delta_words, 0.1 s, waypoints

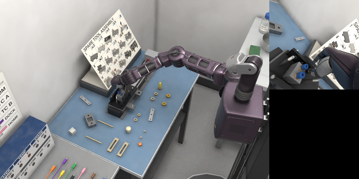R -120 1429 1257, 5 98 19, -86 -5 51, 8, tips 13 25 104, 13 54 105, 5 37 61, -8 34 55, -18 33 50. Base. Camera 2391, -1 75 66, 100 2 0

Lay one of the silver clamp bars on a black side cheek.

R up 16 away 1 tipleft 1t500500500i500500500m501500500r500500499l500500500 B500500500
